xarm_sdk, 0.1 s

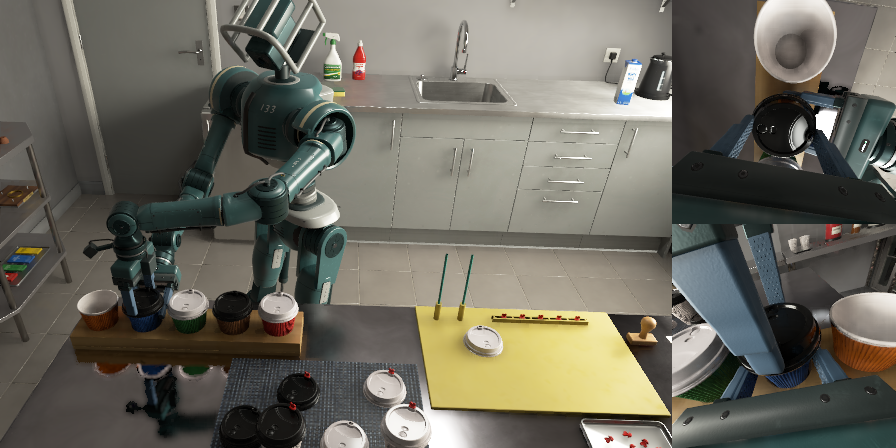R 589 209 67, 63 69 -37, 74 -67 0, 66. L 594 214 118, 0 0 -100, -75 -66 0, 81. Base. Camera 892 1204 898, -57 -63 -52, -75 66 3
right.set_servo_cartesian([588.9, 209.0, 66.6, -179.7, -68.4, 47.4])
right.set_gripper_position(510)
left.set_servo_cartesian([594.2, 213.7, 118.5, 180.0, 0.0, -48.8])
left.set_gripper_position(629)
base.move(0.0, 0.0, 0.0)

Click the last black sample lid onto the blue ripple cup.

right.set_servo_cartesian([589.2, 208.1, 65.4, -179.8, -68.3, 47.5])
right.set_gripper_position(445)
left.set_servo_cartesian([594.2, 213.6, 114.5, 179.9, 0.0, -48.9])
left.set_gripper_position(561)
